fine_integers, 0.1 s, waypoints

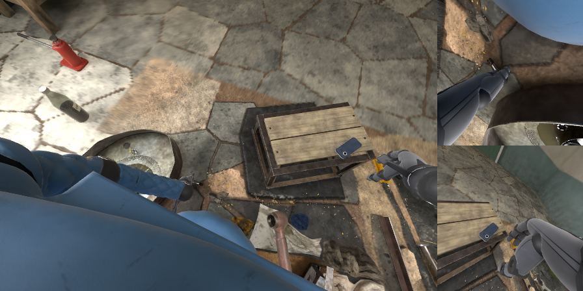R 600 -359 449, 0 0 -100, 91 -42 0, 50, tips 17 13 124, 27 80 125, 6 80 124, -13 41 66. L 336 284 92, 0 85 -53, -41 49 77, 29, tips 58 -103 74, 33 -143 97, 6 -153 102, -22 -144 97. Camera 294 23 964, 32 15 -93, 42 -91 0
60012,-35910,44851,-26456,-16897,-17,5011,1700,1348,12376,2656,8004,12493,560,8014,12440,-1313,4051,6643,33555,28378,9218,-5377,25287,13973,2858,5791,-10297,7384,3333,-14284,9651,560,-15327,10157,-2187,-14426,9720

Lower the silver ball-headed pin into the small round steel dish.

60020,-35878,44870,-26465,-16766,-115,5020,1692,1360,12377,2644,8015,12492,560,7936,12421,-1316,4057,6646,33528,28376,9230,-5411,25386,13938,2781,5818,-10287,7447,3228,-14247,9704,460,-15128,10357,-2189,-14344,9794
